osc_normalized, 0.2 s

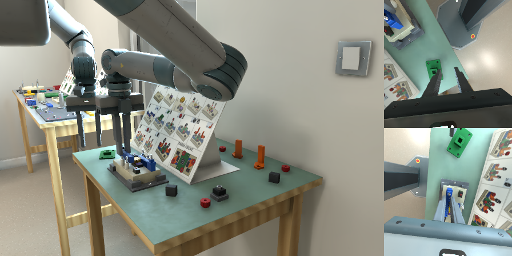R 311 21 75, 0 0 -100, 100 0 0, 14. L 271 222 51, 0 0 -100, -93 38 0, 42. Base. Camera -1 -801 367, 55 80 -25, 83 -56 0

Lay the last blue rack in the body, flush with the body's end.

[0.000, 0.003, -0.027, 0.000, 0.000, 0.000, 0.87, 0.000, 0.000, 0.000, 0.000, 0.000, 0.000, 0.35, 0.000, 0.000, 0.000]
